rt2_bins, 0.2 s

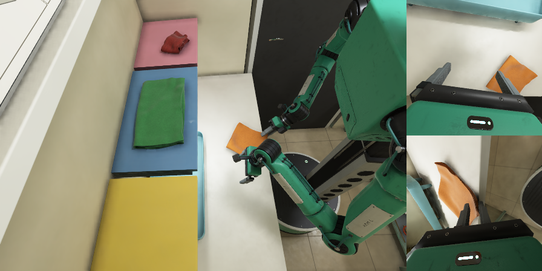R 316 -102 23, 65 24 -72, -68 -25 -69, 22. L 440 149 151, 34 -5 -94, 3 -100 6, 110. Base. Camera 505 492 1027, 12 -49 -86, -99 -11 -8

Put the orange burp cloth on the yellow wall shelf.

0 127 128 127 128 126 128 221 128 128 128 128 128 128 0 128 128 128
